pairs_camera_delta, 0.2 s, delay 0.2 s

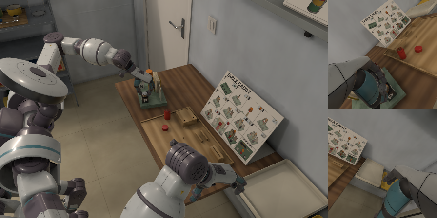R 162 265 879, 0 74 67, 96 -19 21, 119, tips 21 -14 152, 30 130 154, 6 130 155. L -115 -98 1647, -1 73 68, -100 2 -4, 22, tips 21 -36 153, 34 -79 154, 8 -78 154. Camera 1122, 0 -74 -67

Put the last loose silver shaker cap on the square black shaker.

R: position x=+1 y=+0 z=+0 thumb thumb_x=+0 thumb_y=+0 thumb_z=+0 index index_x=+0 index_y=+0 index_z=+0 middle middle_x=+0 middle_y=+0 middle_z=+0 | L: position x=+2 y=+1 z=+1 rotation rx=-1.2 ry=+25.0 rz=+22.0 grip=-15 thumb thumb_x=+1 thumb_y=-12 thumb_z=-3 index index_x=-1 index_y=+6 index_z=-2 middle middle_x=+0 middle_y=+4 middle_z=-1
